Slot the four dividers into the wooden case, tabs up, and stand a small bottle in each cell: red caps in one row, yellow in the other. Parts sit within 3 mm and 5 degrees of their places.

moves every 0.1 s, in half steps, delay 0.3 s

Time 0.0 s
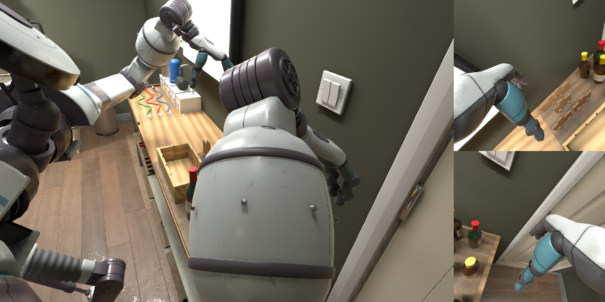C533 R539586339499600500598501517119t521487652i530630654m506630655e499592238 L488577475500600500401500483119t521513652i530370654m506370654e394595527

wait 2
R502500501 L504500501 B499500500
R506500500 L506500500 B497500500
R509500502 L509500502 B495500500
R511498501 L509500502 B494500500
R511498501 L511498501 B493500500
R515500502 L515500502 B492500500
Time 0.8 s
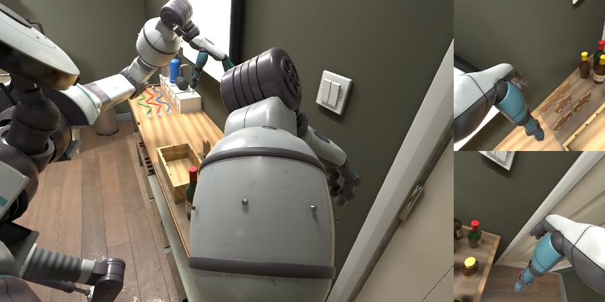C533 R539586339499600500598501517119t521487652i530630654m506630655e499592238 L489577475500600500401500483119t521513652i530370654m506370654e395595527

R519500503 L519500503 B491500500
R521500503 L521500503 B490500500
R521500503 L522500505 B489500500
R524500504 L524500504 B488500500
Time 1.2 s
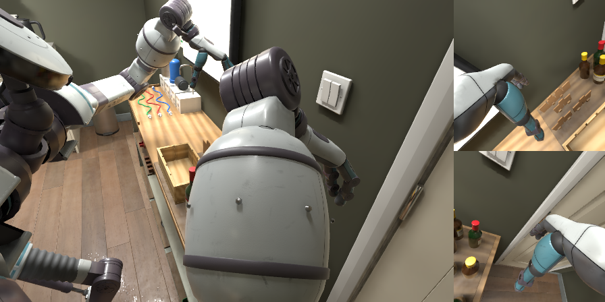C533 R539586339499600500598501517119t521487652i530630654m506630655e496592239 L488577475500600500401500483119t521513652i530370654m506370654e395596526

R526500506 L526500504 B486500500
R526500506 L528500503 B485500500
R528500505 L528498505 B485500500
R530498505 L528498505 B485500500
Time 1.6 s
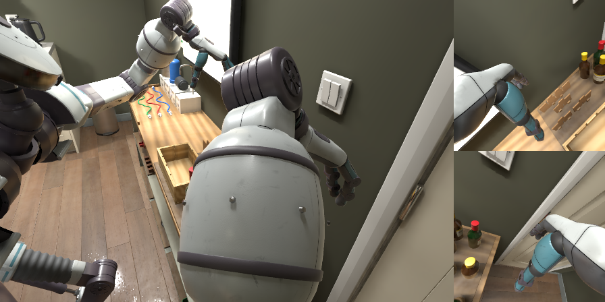C533 R539586339499600500598501517119t521487652i530630654m506630655e491592239 L489577475499600500401499483119t521513652i530370654m506370654e395598523

R532500504 L531500507 B484500500
R532500504 L532502504 B483500500
R532500504 L532500504 B483500500
R531500507 L532500504 B483500500
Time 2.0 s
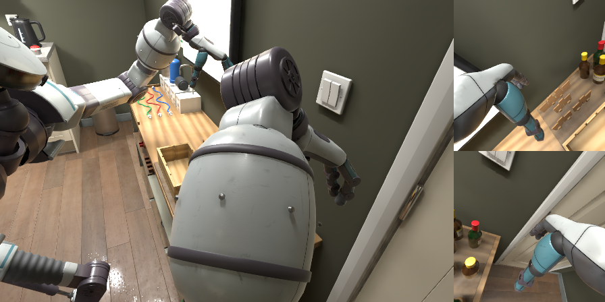C533 R539586339499600500598501517119t521487652i530630654m506630655e488592240 L488576475499600500401499483119t521513652i530370654m506370654e395598521

R533500506 L534500506 B483500500
R534500506 L534500506 B483500500
R533500506 L533500506 B483500500
R533500506 L533500506 B483500500
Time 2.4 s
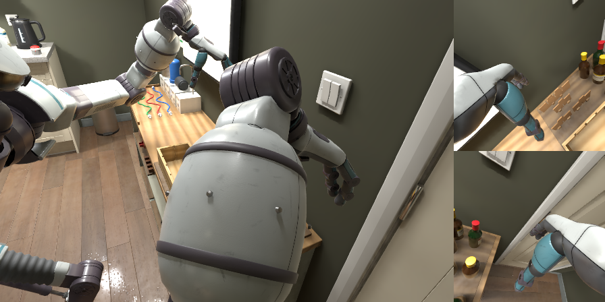C533 R539586339499600500598501517119t521487652i530630654m506630655e481591242 L488577475499600500401499483119t521513652i530370654m506370654e394600517

R532500504 L533500506 B483500500
R530500505 L530500505 B484500500
R530500505 L530500505 B485500500
R528500505 L530500505 B485500500
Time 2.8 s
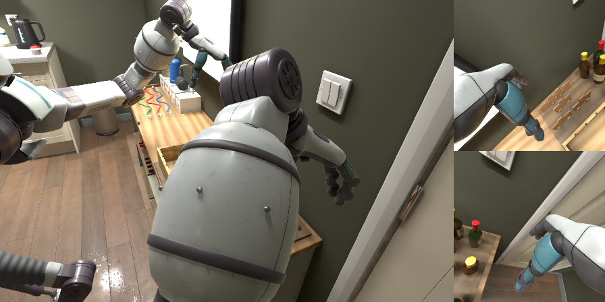C533 R539586339499600500598501517119t521487652i530630654m506630655e475590243 L488577475499600500401499483119t521513652i530370654m506370654e392600514

R528500505 L528500505 B486500500
R526500504e508502516 L524500504 B487500500
R524500504 L524500504 B488500500
R522502505 L523500502 B488500500
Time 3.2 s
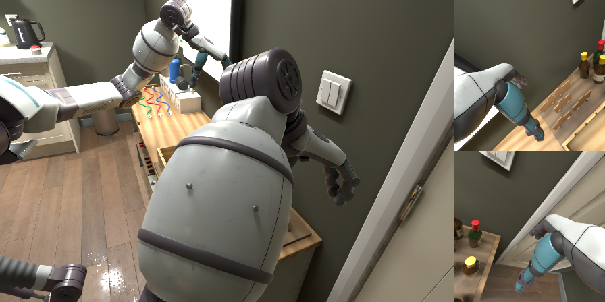C533 R539586339499600500598501517119t521487652i530630654m506630655e470590245 L488577475499600500401499483119t521513652i530370654m506370654e391600511

R519500503 L519498503 B489500500
R517500502 L515500502 B491500500
R515500502 L515502502 B492500500
R513500503 L515502502 B494500500
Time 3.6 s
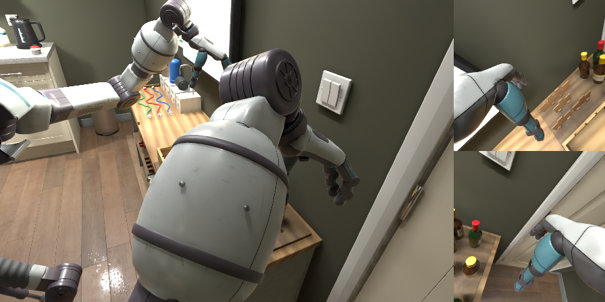C533 R538586339499600500598501517119t521487652i530630654m506630655e468590247 L488576475499600500401499483119t521513652i530370654m506370654e390600509

R511502503 L513502501 B495500500
R509500502 L508500500 B496500500
L504500501
hold
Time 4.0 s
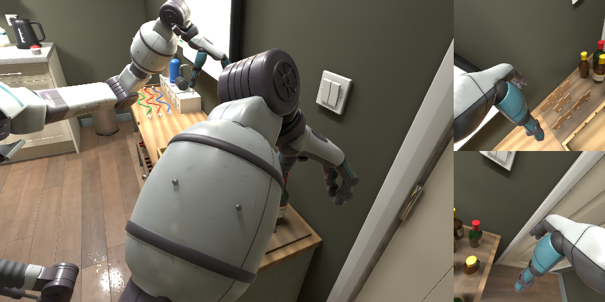C533 R538586339499600500598501517119t521487652i530630654m506630655e465589247 L488577475500600500401500483119t521513652i530370654m506370654e388600508

R502500500
hold
hold
hold
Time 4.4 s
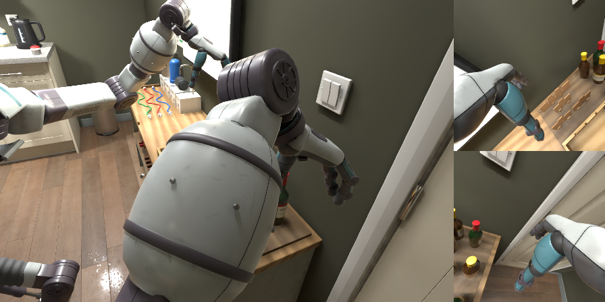C533 R538586339499600500598501517119t521487652i530630654m506630655e464589248 L488577475500600500401500483119t521513652i530370654m506370654e388600507

L506510499500498500500t500499500i500501500m500501500e489492507
L514526499500496498500t500496501i500504501m500504500e478488512
L526550498501492498500t500493501i500507501m500508500e480504509
L536572495501488498500t500491501i500509501m500510500
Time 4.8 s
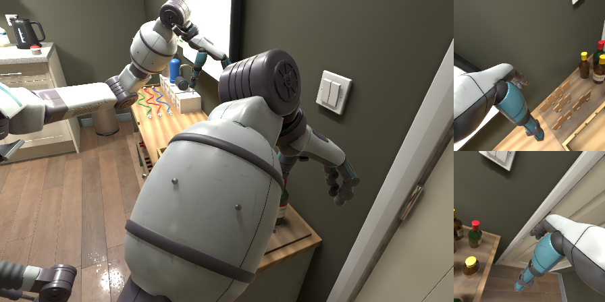C533 R538586339499600500598501517119t521487652i530630654m506630655e464589248 L488577475500600500402500483119t521513652i530371654m506370654e387599508

L548588492501486496500t500489500i500510500m500511500
L553596491500486494500t500489500i500510500m500511500
L554600493500484494500t500489500i500510500m500511500
L552598493501484496500t500490500i500510500m500511500
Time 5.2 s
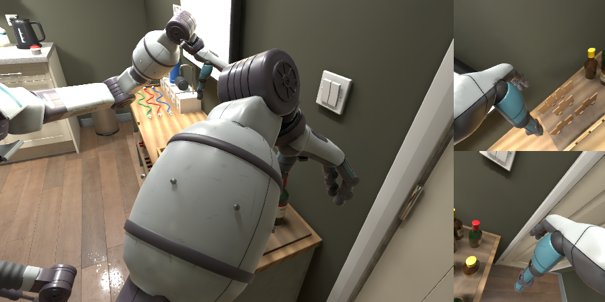C533 R538586339499600500598501517119t521487652i530630654m506630655e464589248 L496591474501600501403502475101t522503653i530382655m506381654e386603508

R500500500 L549594492503484495500t500489500i500511500m500511500
L546588493503486495500t500489500i500510500m500511500
L537572493501490496500t500490500i500510500m500511500e507530486
L530554497501492496500t500491500i500510500m500511500e506518490
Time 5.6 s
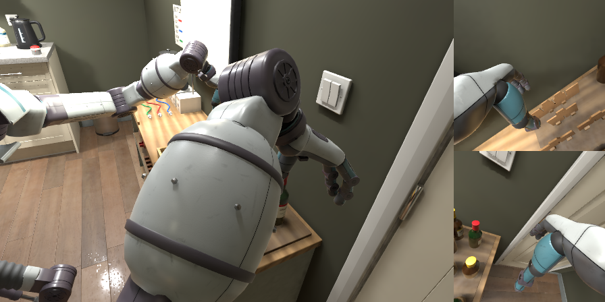C533 R538586339499600500598501517119t521487652i530630654m506630655e464589248 L505609473504600501406504465077t522491653i530393655m506394654e387611505

L520536497501494498500t500491500i500511500m500511500
L512522497501496498500t500491500i500511500m500510500
L506512500t500491500i500511500m500510500
Lt500490500i500511500m500510500
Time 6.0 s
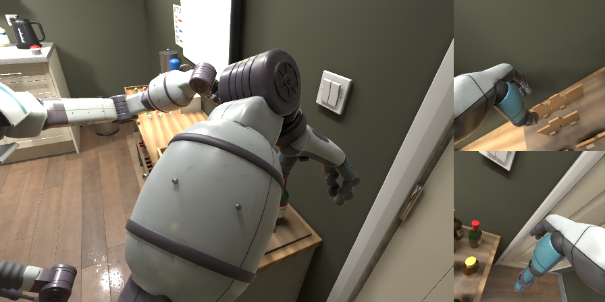C533 R538586339499600500598501517119t521487652i530630654m506630655e464589248 L513624471506600503409507458048t522477653i530408655m506410654e389618502

L500500500t500490500i500507500m500505500
Lt500494500i500503500
Lt500494498i500507498m500504499
Lt499500500i500502500m500502500
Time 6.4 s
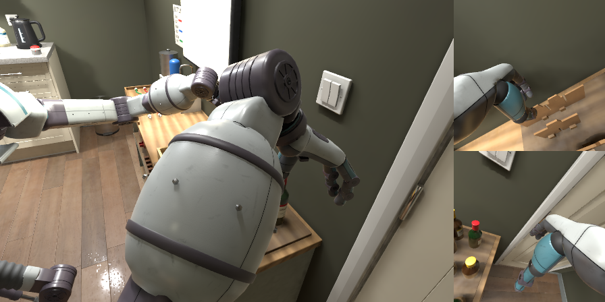C533 R539586339499600500598501517119t521487652i530630654m506630655e464589248 L514625471507600503410507457024t522466653i530422655m506422655e390618501

L500502500t500498500i500501500m500502500
L498512500t500494499i500504499m500501499
L499524502t500500501i500499500m500501500
L500542502t500501500i500499500
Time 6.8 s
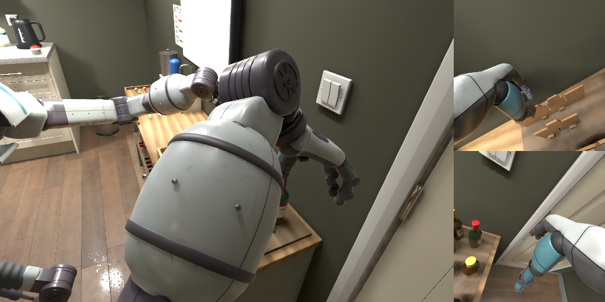C533 R539586339499600500598501517119t521487652i530630654m506630655e464589248 L514626471507600503410507458018t521462653i530425655m506424654e390618501

L500552502t500495499i500503499m500502500
L500552500t500499500i500499500m500499500
L500542500m500499500
L500530500
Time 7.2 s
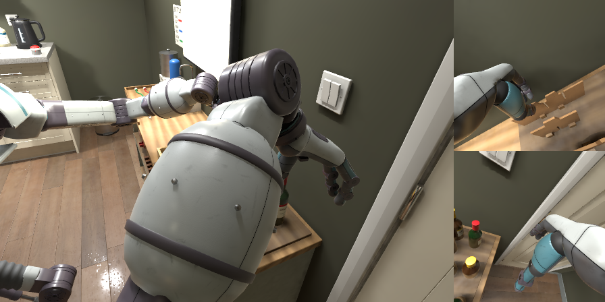C533 R538586339499600500598501517119t521487652i530630654m506630655e464589248 L514634472506600503410507458014t522459653i530426654m506425654e387622501

L500520500
Lt500501500
hold
L500500500
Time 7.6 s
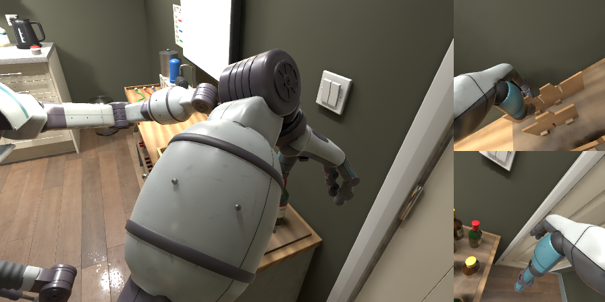C533 R538586339499600500598501517119t521487652i530630654m506630655e464589248 L514640472507600503410507458014t521459653i530425654m506424654e385624501

Lt500497500i500502500m500503500
Lt500496500i500504500m500504500
Lt500496500m500504500
Lt500496500i500504500m500505500
Lt500496500i500504500m500505500
Lt500496500i500504500m500505500
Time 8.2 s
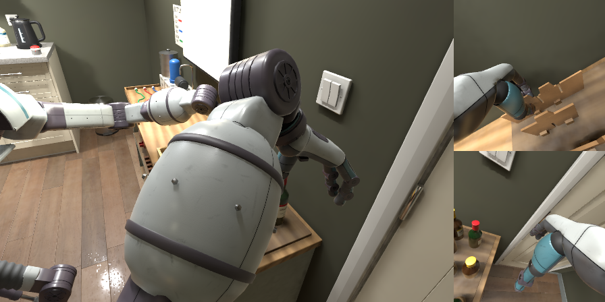C533 R538586339499600500598501517119t521487652i530630654m506630655e464589248 L514641472507600503410507458009t521457653i530427654m506427654e385625501

Lt500498500i500504500m500502500
Lt500501500i500505500m500499500
Lt500496499i500501499m500502499
Lt501491497i500503498m500503498
